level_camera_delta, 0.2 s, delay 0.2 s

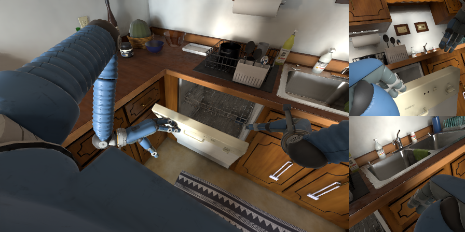R 439 506 453, -17 66 73, 98 5 18, 154, tips 26 -17 196, 37 167 199, 7 168 200, -22 168 194. L -48 661 470, 64 77 9, -63 58 -52, 154, tips 27 17 196, 37 -167 198, 7 -168 200, -22 -169 194. Camera 1429, 0 70 71, 100 0 0

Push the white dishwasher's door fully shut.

R500500500500500500500 L558573487508514508500t500500500i500500500m500500500r500500500
